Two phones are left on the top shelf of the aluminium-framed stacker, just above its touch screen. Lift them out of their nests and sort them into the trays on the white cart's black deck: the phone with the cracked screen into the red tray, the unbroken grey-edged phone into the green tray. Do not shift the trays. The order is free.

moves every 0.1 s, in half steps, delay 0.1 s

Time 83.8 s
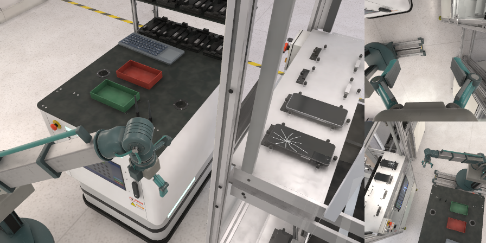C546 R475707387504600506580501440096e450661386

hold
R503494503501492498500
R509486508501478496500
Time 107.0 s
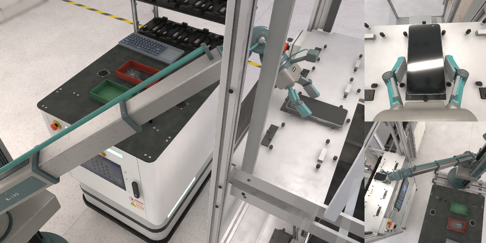C546 R587652415565565461448500414074e529628432

R500456500
R500456500
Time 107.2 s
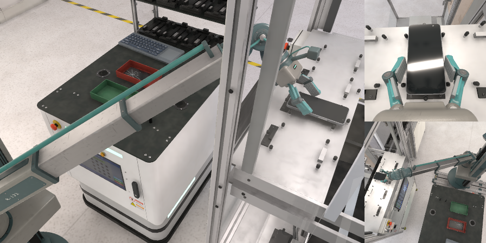C546 R587649415565565461448500414074e529625432

hold
hold
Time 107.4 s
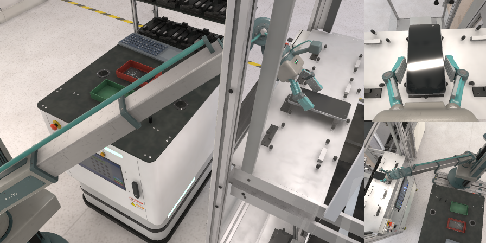C546 R587646415565565461448500414074e529622432

hold
hold
R486498508
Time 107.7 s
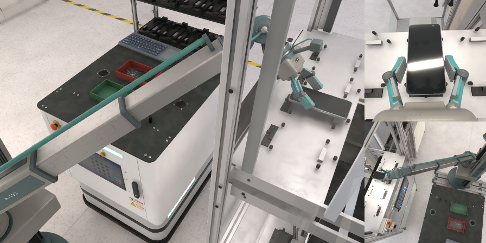C546 R587646415565565461448500414074e529621432

R472498519
R443496538
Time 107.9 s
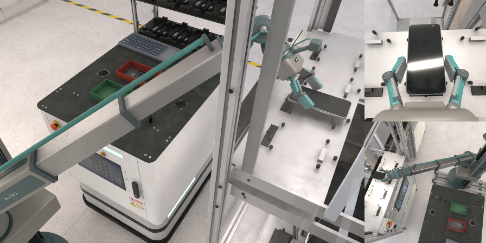C546 R586646416565565461448500414074e527621433

R420496553
R399496568
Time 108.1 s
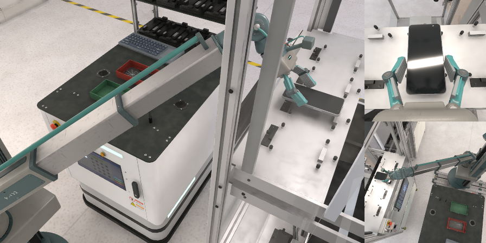C546 R580646420565564460448500414074e521621437

R389496575
R387498576
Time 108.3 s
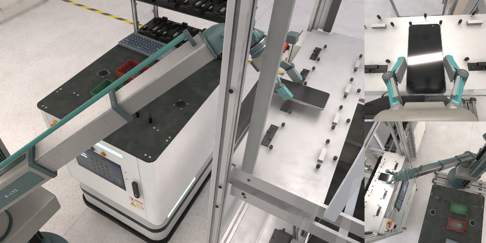C546 R570645427566564461449500414074e513622442

R387500576
R385504576
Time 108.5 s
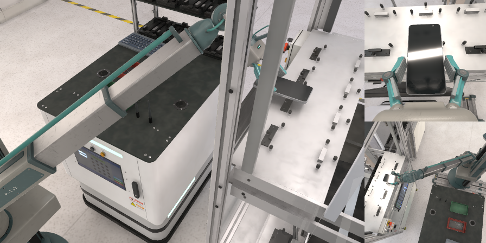C546 R561645433566564461449500414074e504622448

R385506576
R385512576
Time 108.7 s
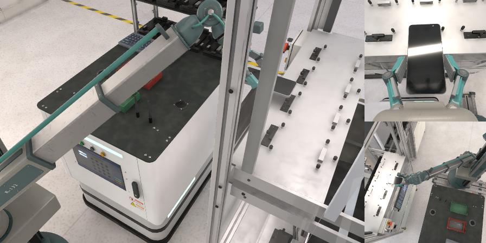C546 R551646440566564460448500414074e494623454

R387516576
R387522576
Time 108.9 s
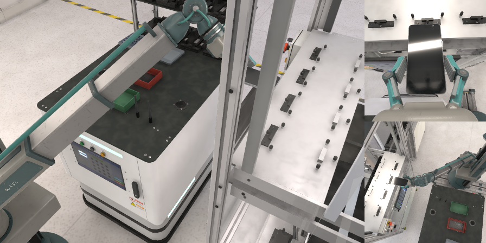C546 R541647446566564460449500414074e485624459

R387526576
R389530575
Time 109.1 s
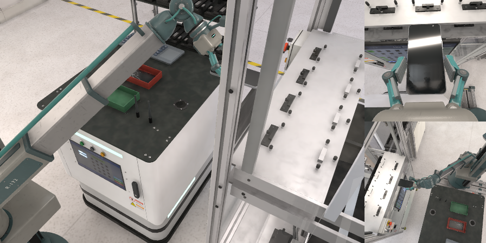C546 R529650454566564460448500414074e476626465

R388534573
R390538573
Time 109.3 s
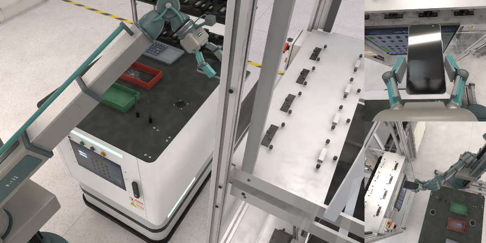C546 R522652459566564460448500414074e467629470

R390542573501500502500
R392546572501500504500
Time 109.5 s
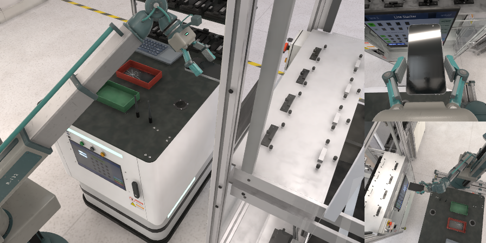C546 R513656465565564460448500414074e459633476

R392548572503500503500
R392548572503500503500
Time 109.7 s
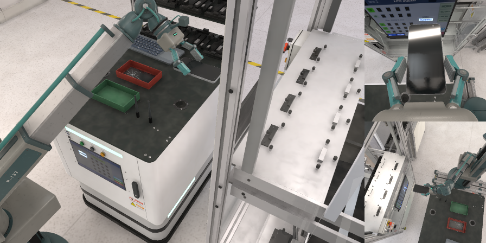C546 R504660471565565461448500414074e450636481

R394548572503500503500
R394548572
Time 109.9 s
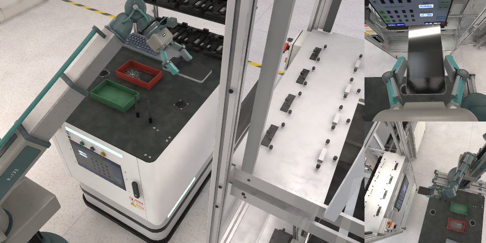C546 R495664478564566461448500414074e442640485

R394550572502500506500
R392550572
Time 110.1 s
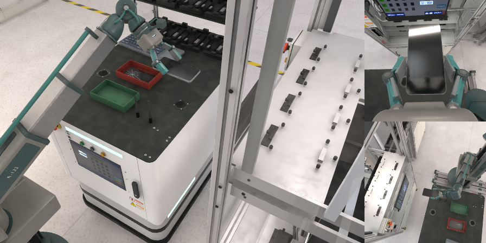C546 R486668484564567462448500414074e434643490

R392548572502500506500
R392548572503500503500
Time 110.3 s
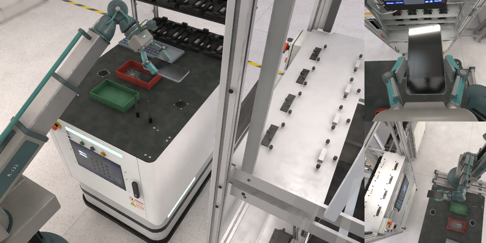C546 R477672490563568462448500414074e427647495

R392548572503500503500
R394550572503500503500
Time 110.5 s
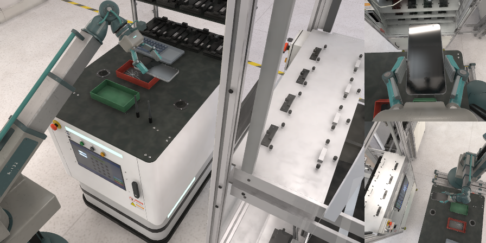C546 R467676496562569463448500414074e419650500

R394550572504500505500
R394548570
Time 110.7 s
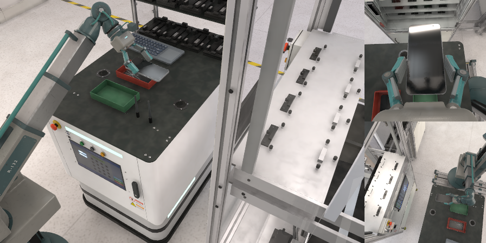C546 R458681502562570463448500414074e411653505

R392548570
R394552572501500504500
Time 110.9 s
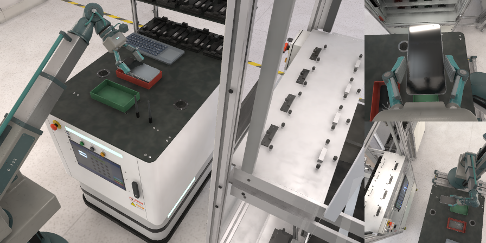C546 R449685508561570464448500414074e403657510

R397558573503500503500
R402566569503500503500
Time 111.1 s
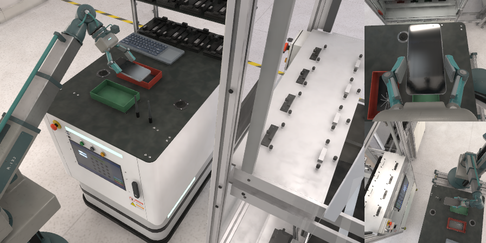C546 R440690515560571464448500414074e396661515

R406576564503500503500
R417588557
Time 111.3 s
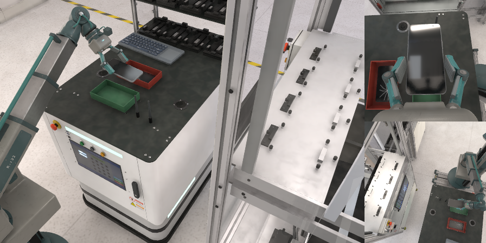C546 R432696520560572464448501414074e389666520

R427600547501500504500
R443608534
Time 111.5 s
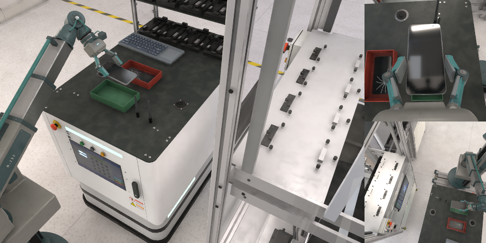C546 R426704525559572465448501414074e383673523

R463606522
R480588510
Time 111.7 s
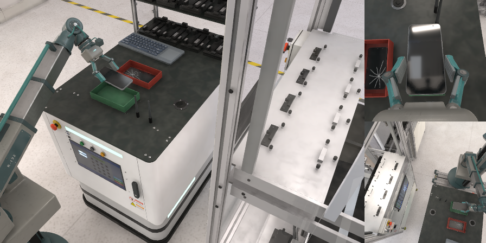C546 R422714527559573465448500414074e380681525

R491562505
R496534501
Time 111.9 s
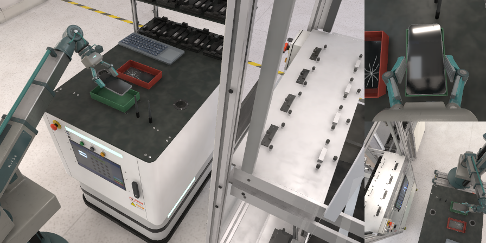C546 R421720527559573465448500414074e379686525

R498514501
hold
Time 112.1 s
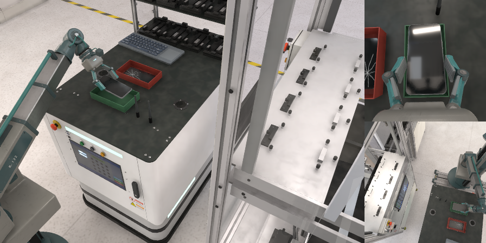C546 R421722527559573465448500414074e379688525

hold
hold
R501510502501502504500
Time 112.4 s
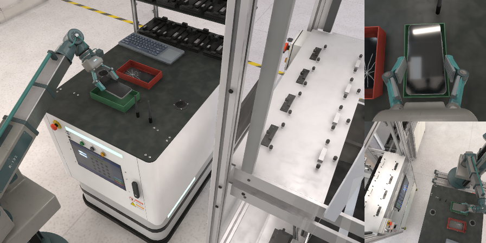C546 R421722528559573465448500414074e379688525

R501522502502502506500
R502532501
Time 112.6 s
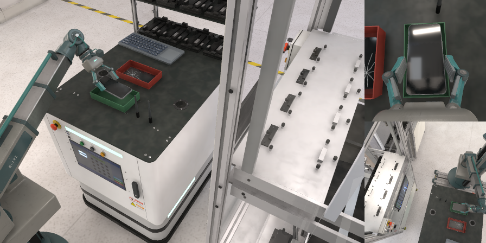C546 R421723528557574465448500415074e380689525

R502534499
R500534500
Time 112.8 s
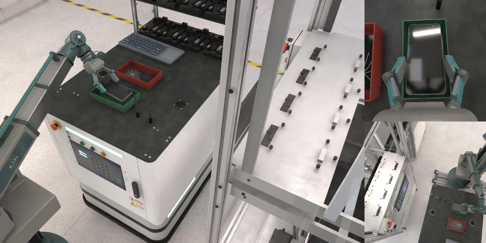C546 R421726528556575465448499415074e381691525

R500534500
R500530500
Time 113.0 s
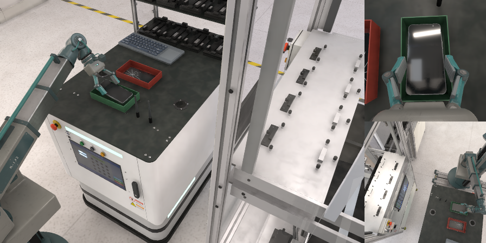C546 R421730528556575465448500415074e381694525

R500524500
R500516500
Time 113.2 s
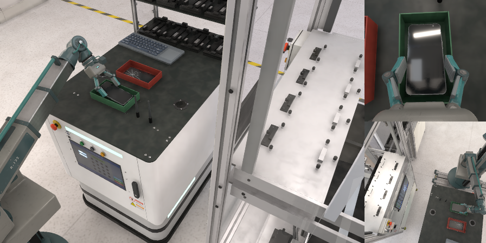C546 R421732528556575465448500415074e381696525

R500512500
R500508500
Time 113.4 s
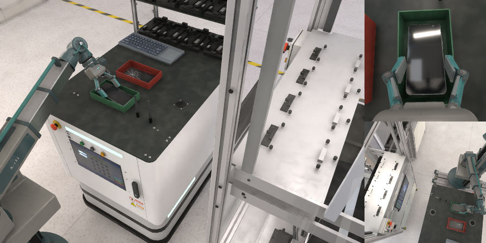C546 R421733528556575465448500415074e381697525

R500506500502500499514
hold
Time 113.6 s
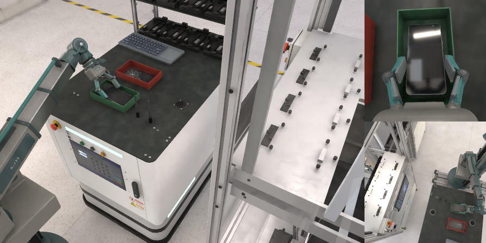C546 R421734528556575465448500415074e381697525

hold
hold
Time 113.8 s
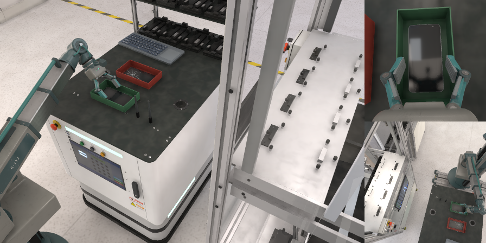C546 R421734528557575466448500415082e380697525

R500498500500500500492
hold
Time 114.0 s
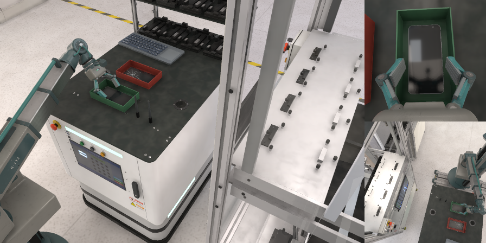C546 R421734528557575466448500415085e381697525

hold
R498500501500500500493
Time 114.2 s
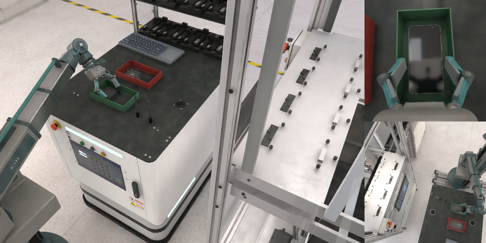C546 R421734528557575466448500415074e381697525

hold
hold
